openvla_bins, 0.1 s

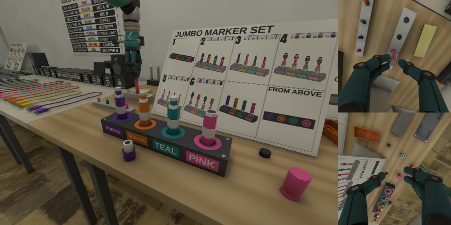R 313 -104 137, 1 91 42, 2 42 -91, 39, tips 0 -29 145, 12 28 146, -12 28 146. L -136 -164 571, 0 91 41, 16 -41 90, 17, tips 0 17 146, 12 -17 147, -12 -18 146. Base. Head 40 25. Camera 204, 0 -91 -42

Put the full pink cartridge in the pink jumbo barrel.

128 128 128 128 128 128 80 128 128 128 128 128 128 128 128 128 128 128 128 128 128 128 16 128 127 128 128 130 128 128 129 128 128 128 128 128 128
